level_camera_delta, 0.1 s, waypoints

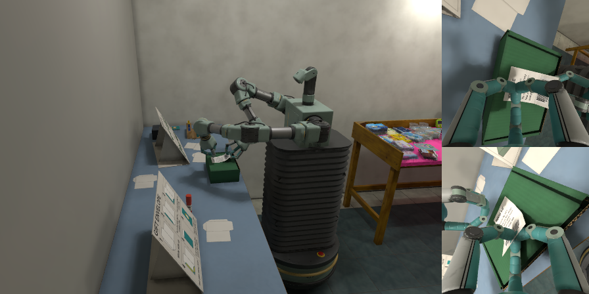R 40 799 1730, -76 64 -10, 64 76 9, 1, tips 0 -10 131, 7 4 131, -7 4 131. L -49 786 1715, 21 88 42, 50 -47 73, 0, tips 0 7 133, 5 -3 134, -5 -2 133. Base. Camera 896, 0 40 92, 100 0 0

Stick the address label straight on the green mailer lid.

R500500500499500499501t500502499i496498497m504498497 L503519524500500500510t500486489i481511481m520510481 B500500500
